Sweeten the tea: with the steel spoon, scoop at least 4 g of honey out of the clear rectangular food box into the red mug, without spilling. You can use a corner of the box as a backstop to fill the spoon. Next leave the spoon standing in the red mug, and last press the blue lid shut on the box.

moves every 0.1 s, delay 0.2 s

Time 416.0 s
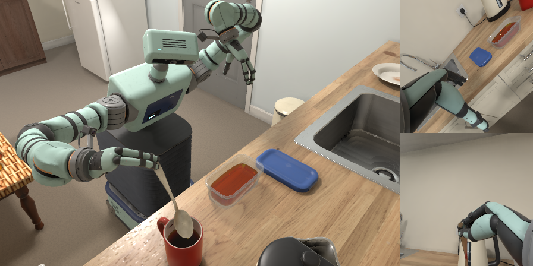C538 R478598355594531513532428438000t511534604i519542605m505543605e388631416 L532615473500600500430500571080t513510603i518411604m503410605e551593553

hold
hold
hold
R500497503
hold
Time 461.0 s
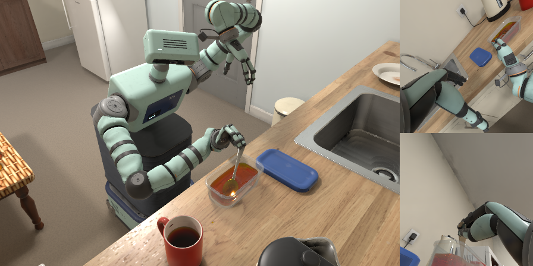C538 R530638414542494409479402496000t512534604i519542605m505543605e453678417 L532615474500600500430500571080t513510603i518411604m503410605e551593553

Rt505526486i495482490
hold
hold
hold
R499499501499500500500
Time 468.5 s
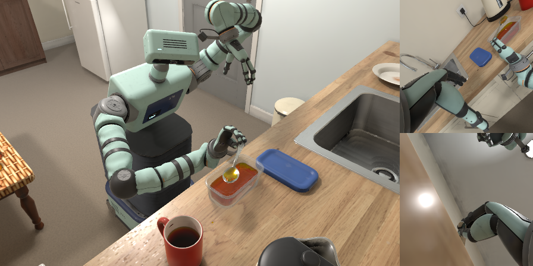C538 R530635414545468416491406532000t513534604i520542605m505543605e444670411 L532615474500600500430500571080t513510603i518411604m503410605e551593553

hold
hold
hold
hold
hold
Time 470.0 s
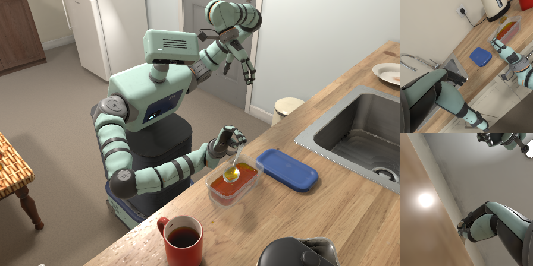C538 R530635414545468416491406532000t512534604i520542605m506543605e444670411 L532615474500600500430500571080t513510603i518411604m503410605e551593553

hold
hold
hold
hold
hold
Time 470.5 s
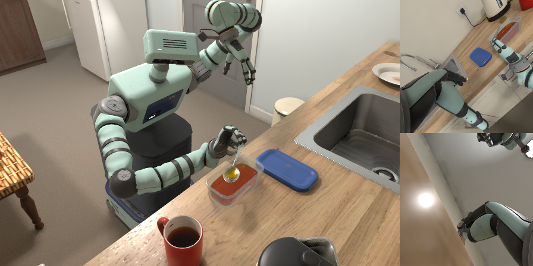C538 R530635414545468416491406532000t512534604i520542605m506543605e444670411 L532615474500600500430500571080t513510603i518411604m503410605e551593553

hold
hold
hold
hold
hold
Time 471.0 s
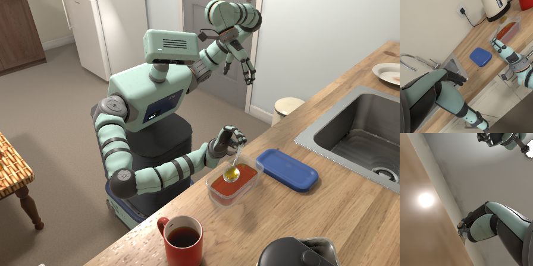C538 R530635414545468416491406532000t512534604i520542605m506543605e444670411 L532615474500600500430500571080t513510603i518411604m503410605e551593553

hold
hold
hold
hold
hold
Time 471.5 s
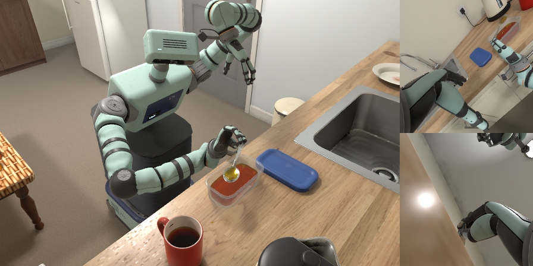C538 R530635414545468416491406532000t512534604i520542605m506543605e444670411 L532615474500600500430500571080t513510603i518411604m503410605e551593553

hold
R495495498500498500500
R490490495501497500500
R486486491501495500500
R482484488501493500500
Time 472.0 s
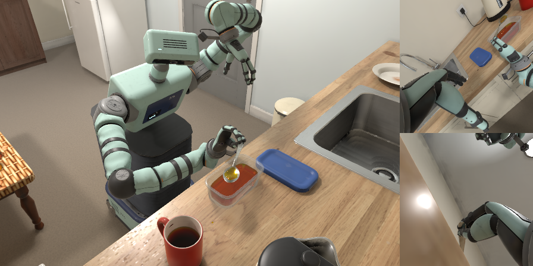C538 R527632412548469418490405530000t512534604i520542605m506543605e441668409 L532615474500600500430500571080t513510603i518411604m503410605e551593553

R476484485501491499500e467477490
R472487482501489499500e459475492
R468492479500488500500t506527486m498488493e453477495
R466496477500487500500e450479499
R466498476500487500500e450481503
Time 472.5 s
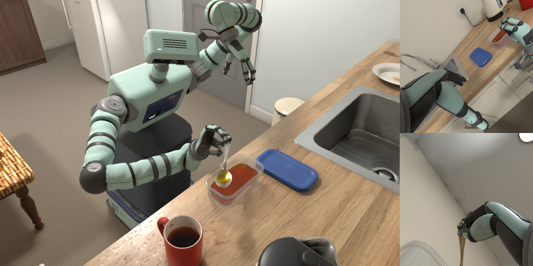C538 R514627404561470427485405527000t513534604i520542605m506543605e420655405 L532615474500600500430500571080t513510603i518411604m503410605e551593553

R466496476500486500500e455481508
R466497476500486500500e458483511
R466498476500486499500e466485511
R467499476500486499500
R468499474500486500500
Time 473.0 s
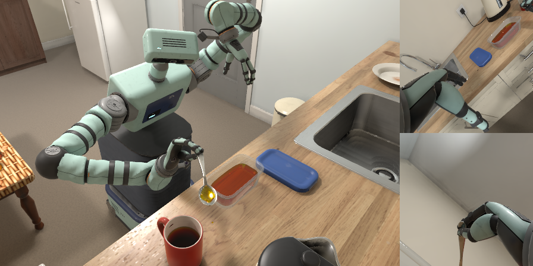C538 R495626391579470446478405521000t513534604i520542605m506543605e394644411 L531615474500600500430500571080t513510603i518411604m503410605e551593553

R466497475500486500500
R466497477500486500500
R469496478501487500500
R475494480503488501500
R482489484506489503500
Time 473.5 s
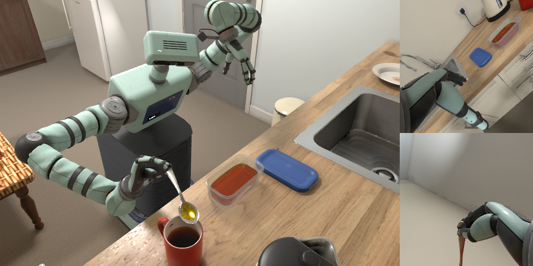C538 R475626376591472471474404513000t513534604i520542605m506543605e382639418 L531615474500600500430500571080t513510603i518411604m503410605e551594553

R488482488510490506500
R491479492512491508500
R492479494512492508500
R493480493512492508500
R494480491513492509500
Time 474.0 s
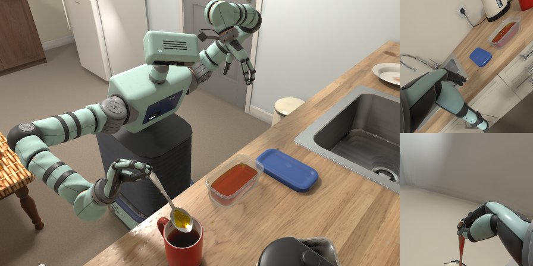C538 R470619371598487483485401492000t513534604i520542605m506543605e376634423 L532615474500600500430500571080t513510603i518411604m503410605e551594553

R497481490512493510500
R500482490512494511500
R502484490512495511500
R504485490511495511500
R506485490511495512500
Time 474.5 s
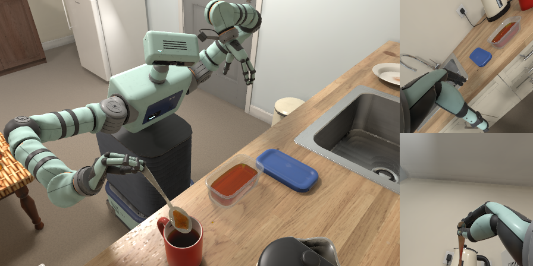C538 R469610364599511497509406466000t514534604i520542605m506543605e374632425 L532615473500600500430500571080t513510603i518411604m503410605e551594553

R507484489511495512500t503527486i495483491m498489494
R506484489511496512500
R506484489511496512500e521502486
R506486490510496511500
R505488492509497510500
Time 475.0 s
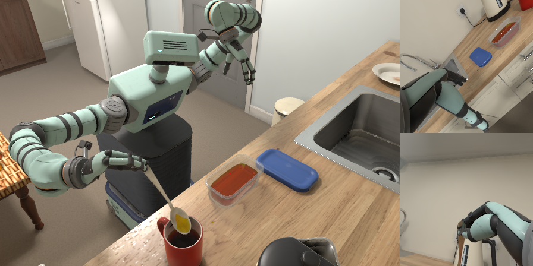C538 R472603358595530509531419450000t514534604i520542605m507543605e382633419 L532615473500600500430500571080t513510603i518411604m503410605e551593553

R505492494507498508500
R504493496505498505500
R502495499
R501496501500500501500
hold
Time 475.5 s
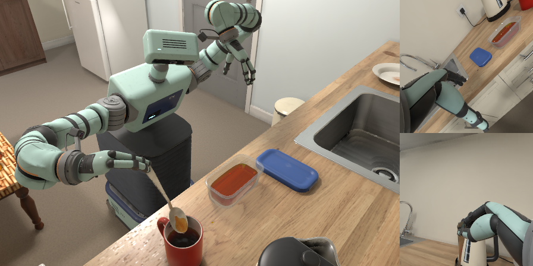C538 R474600354590540518543430443000t514534604i520542605m507543605e391632415 L532615473500600500430500571080t513510603i518411604m503410605e551593553

hold
hold
hold
R500498503
R501498504
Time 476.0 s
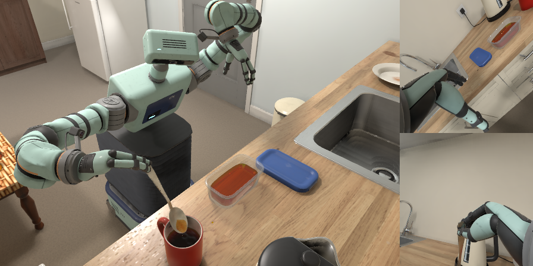C538 R474600354590540518543430443000t513534604i520542605m507543605e391632415 L532615473500600500430500571080t513510603i518411604m503410605e551593553

hold
hold
hold
hold
Rt504528486i495484492m497489493
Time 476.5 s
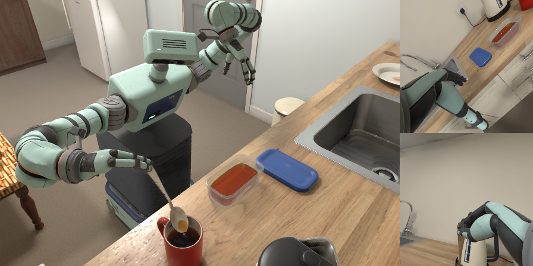C538 R474600354590540518543430443000t513534604i520542605m507543605e391632415 L532615473500600500430500571080t513510603i518411604m503410605e551593553

hold
hold
hold
hold
hold
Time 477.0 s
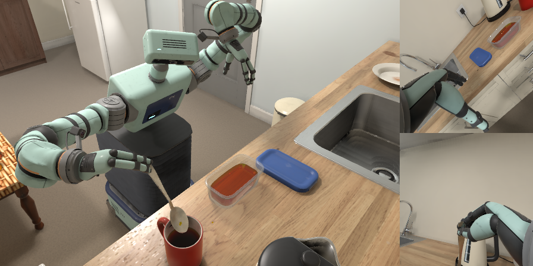C538 R474600354590540518543430443000t514534604i521542605m505543605e391632415 L532615473500600500430500571080t513510603i518411604m503410605e551593553

hold
hold
hold
hold
hold
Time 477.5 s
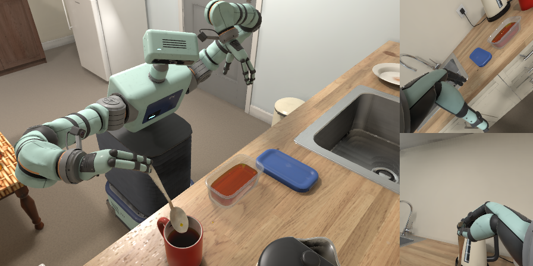C538 R474600354590540518543430443000t514534604i521542605m505543605e391632415 L532615473500600500430500571080t513510603i518411604m503410605e551593553

hold
hold
hold
hold
hold
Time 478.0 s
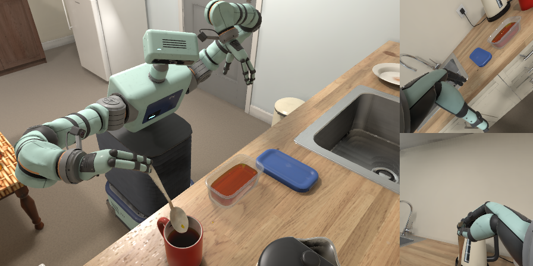C538 R474600354590540518543430443000t514534604i521542605m505543605e391632415 L532615473500600500430500571080t513510603i518411604m503410605e551593553

hold
Rt503527485
hold
hold
hold
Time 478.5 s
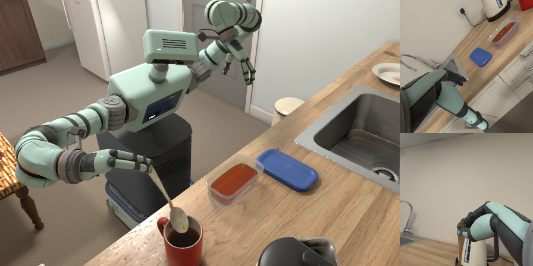C538 R474600354590540518543430443000t513534604i521542605m505543605e391632415 L532615473500600500430500571080t513510603i518411604m503410605e551593553

hold
hold
hold
hold
hold
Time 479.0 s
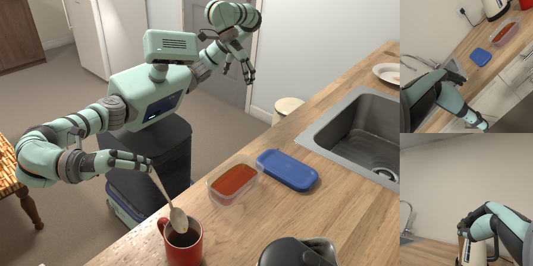C538 R474600354590540518543430443000t513534604i521542605m505543605e391632415 L532615473500600500430500571080t513510603i518411604m503410605e551593553

hold
hold
R501498501
R504502498500499503500
R508508494500499506500
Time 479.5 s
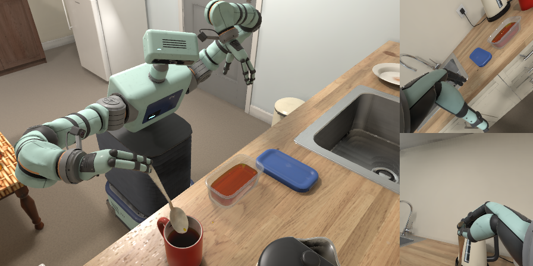C538 R474600354589541518543430443000t513534604i521542605m505543605e391632415 L532615474500600500430500571080t513510603i518411604m503410605e551593553

R508513494499499505500
R506517496498499503500t502527486i494483491
R503518497498500500500
R501518499498500498500
R500516501498500498500
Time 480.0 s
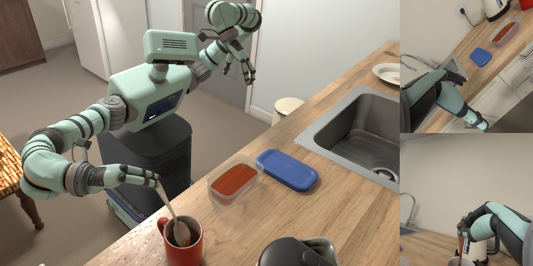C538 R477610350587546519548432445000t512534604i520542605m505543605e395633412 L532615473500600500430500571080t513510603i518411604m503410605e551593553

R499514502498500498500
R499510503497500497500
R498508503497500496500
R497508503497500496500
R497507504497499496500
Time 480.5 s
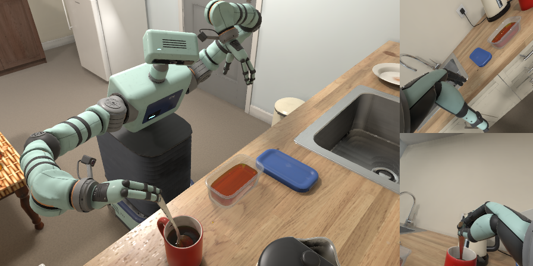C538 R477617350589542516544426448000t512534604i520542605m505543605e391637413 L532615473500600500430500571080t513510603i518411604m503410605e551593553

R497506504497499496500
R498506504498500497500
hold
R499499503
hold
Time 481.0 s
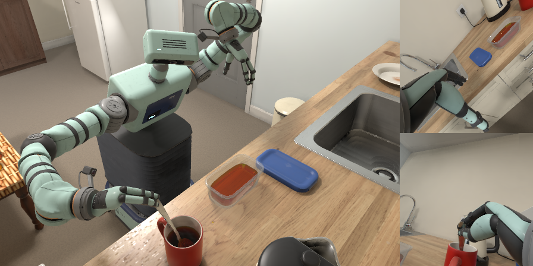C538 R476621351591538515540423451000t512534604i520542605m505543605e388639414 L532615473500600500430500571080t513510603i518411604m503410605e551593553

hold
R500498502
hold
hold
hold
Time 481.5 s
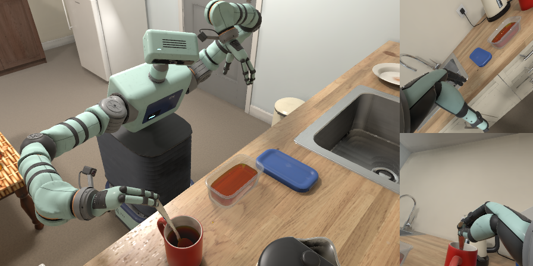C538 R476621351591538515540423451000t512534604i520542605m505543605e388639414 L532615473500600500430500571080t513510603i518411604m503410605e551593553

hold
hold
hold
hold
hold
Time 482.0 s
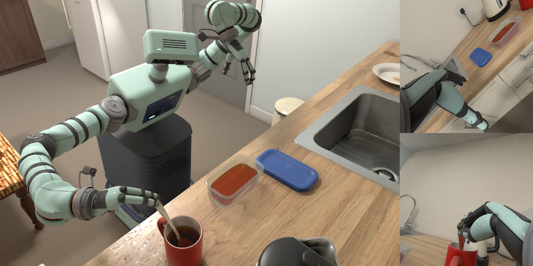C538 R476621351591538515540423451000t512534604i520542605m505543605e388639414 L532615473500600500430500571080t513510603i518411604m503410605e551593553

hold
hold
hold
hold
hold
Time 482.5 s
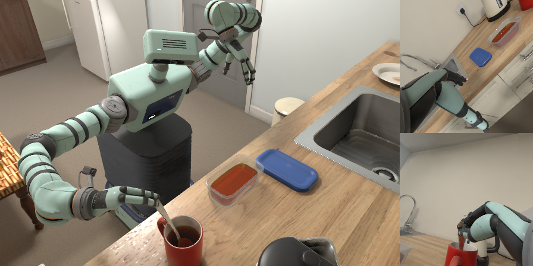C538 R476621351591538515540423451000t512534604i520542605m505543605e388639414 L532615473500600500430500571080t513510603i518411604m503410605e551593553

hold
hold
hold
Rt504527486i494482490
hold
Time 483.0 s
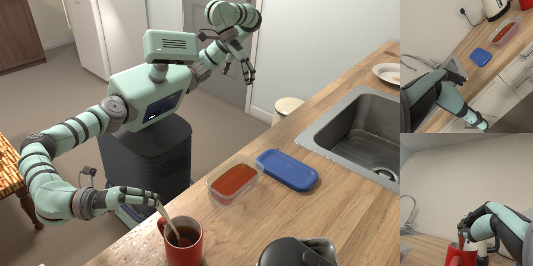C538 R476621351591538515540423451000t512534604i520542605m505543605e388639414 L532615473500600500430500571080t513510603i518411604m503410605e551593553

hold
hold
hold
hold
hold
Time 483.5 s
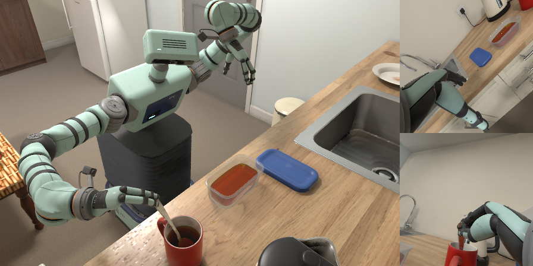C538 R476621351591538515540423451000t512534604i520542605m505543605e388639414 L532615473500600500430500571080t513510603i518411604m503410605e551593553

hold
hold
hold
hold
Rt502516494i497490496m500493497
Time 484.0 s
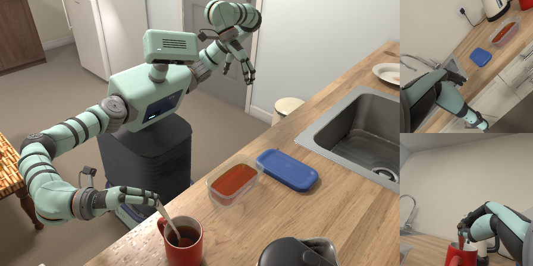C538 R476621351591538515540423451000t512534604i520542605m505543605e388639414 L532615473500600500430500571080t513510603i518411604m503410605e551593553

Rt500502500i500499500m500499500
Rt500499500i500501500m500501500
Rt500499499i499502499m500502499
Rt500499499i500504500m500502499
Rt500499499i500504500m500503500
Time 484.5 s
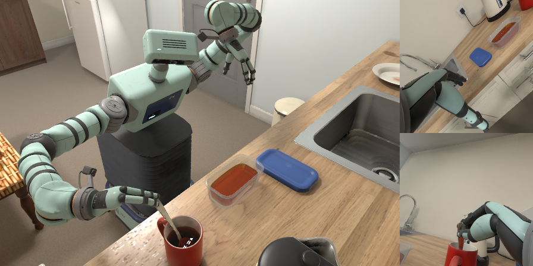C538 R476621351591538515540423451000t512531605i520542606m505544605e388639414 L532615473500600500430500571080t513510603i518411604m503410605e551593553

Rt500494500i501511500m500508501
Rt501487500i501519498m500513501
Rt501490500i500515498m500511500
Rt500495500i500508500
hold
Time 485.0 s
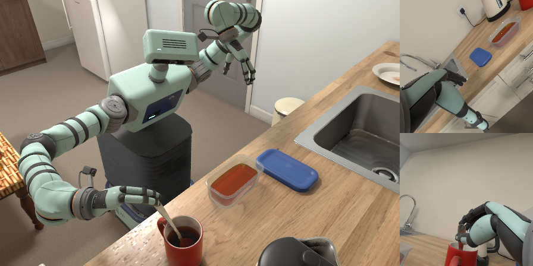C538 R476621351591538515540423451026t513520604i520559604m505558605e388639414 L532615473500600500430500571080t513510603i518411604m503410605e551593553

hold
hold
hold
hold
hold
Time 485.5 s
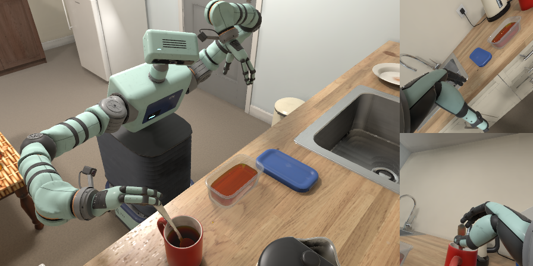C538 R476621351591538515540423451027t512519604i520559606m505559605e388639414 L532615473500600500430500571080t513510603i518411604m503410605e551593553

hold
hold
R495491506499500499500
R491484510
R489477514499499501500
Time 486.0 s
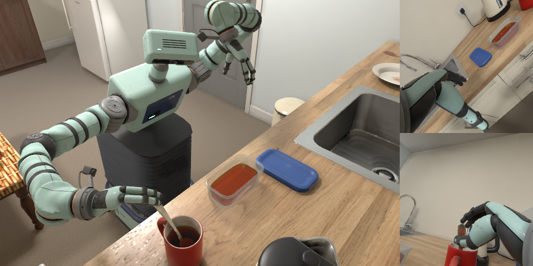C538 R474619352592537515539422451027t512519604i520559606m505559605e387638415 L532615473500600500430500571080t513510603i518411604m503410605e551593553

R490474518497498502500
R501477523493496504500
R513481528490493507500
R519484531488491509500
R520486531487491509500
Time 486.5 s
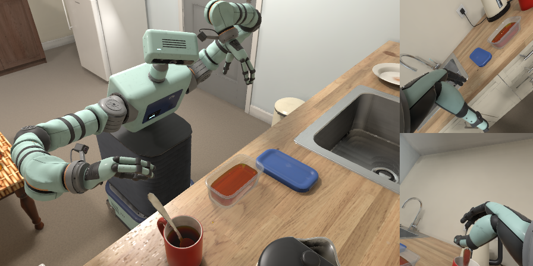C538 R476608364587547517550421465027t512519604i520559606m505559605e385634417 L532615474500600500430500571080t513510603i518411604m503410605e551593553

R519486530487492509500
R519486530487492508500
R522488529488491508500
R524491528488491509500
R525495528487491509500
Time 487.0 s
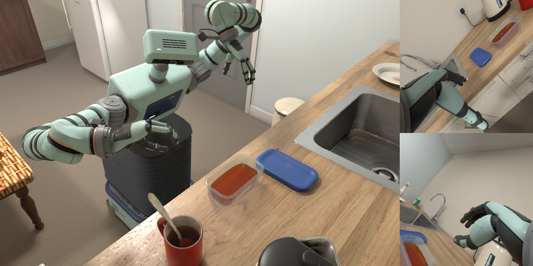C538 R486603378575563517565425490027t512519604i520559606m505559605e394632414 L532615474500600500430500571080t513510603i518411604m503410605e551593553

R527498528487491508500
R529501527487492508500
R530503525487492509500
R533506524488491509500
R536509523488491508500
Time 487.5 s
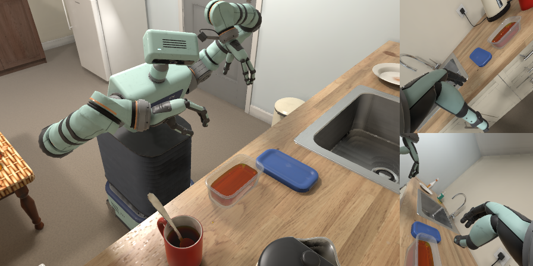C538 R501604392560579511577439519027t512519604i520559606m505559605e408627411 L532615473500600500430500571080t513510603i518411604m503410605e551593553

R537511522487492508500e537488503
R537511521487492509500
R536511522487492509500
R536511522487492508500
R536511521488492508500
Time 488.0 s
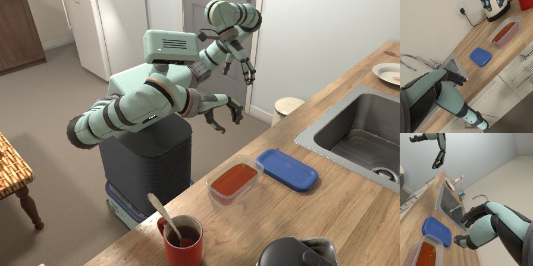C538 R524612404542591498580463547027t512519604i520559606m505559605e429620413 L532615474500600500430500571080t513510603i518411604m503410605e551593553

R536512521488492508500
R537515521487492508500
R538519521487492508500
R536523517489493507500
R531526511491494506500
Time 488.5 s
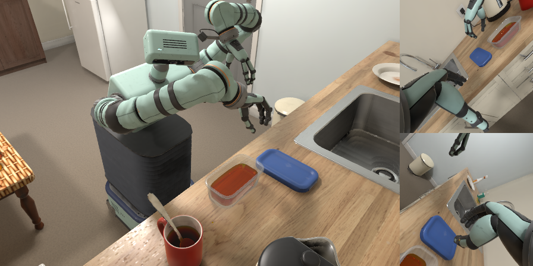C538 R545622414529594482575490565027t512519604i520559606m505559605e453615424 L532615474500600500430500571080t513510603i518411604m503410605e551593553

R521522506493496504500
R512514503495498502500
R505506502
hold
hold
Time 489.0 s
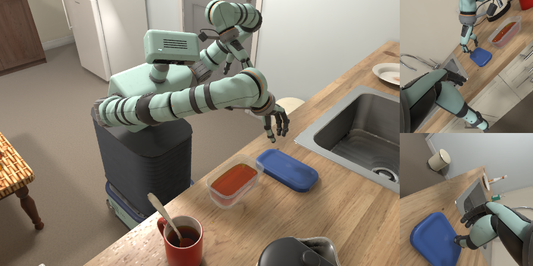C538 R554631415524594476571500570027t512519604i520559606m505559605e467617432 L532615474500600500430500571080t513510603i518411604m503410605e551593553

hold
hold
hold
R496500501
hold
